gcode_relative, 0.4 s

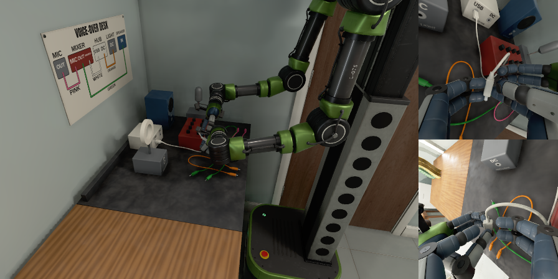R 490 86 135, 17 68 -71, 29 -72 -62, 24, tips 0 -21 130, 12 20 130, -12 20 131. L 483 89 117, 44 -64 -63, -25 -76 60, 6, tips 0 12 128, 12 -11 131, -12 -11 130. Base. Camera 329 951 688, 14 -83 -54, -98 -18 2

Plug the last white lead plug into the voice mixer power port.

T1 G91 G1 X2.6 Y8.0 Z-8.5
T2 G91 G1 X0.0 Y0.0 Z0.0 A0.0 B0.0 C0.0 S0.0
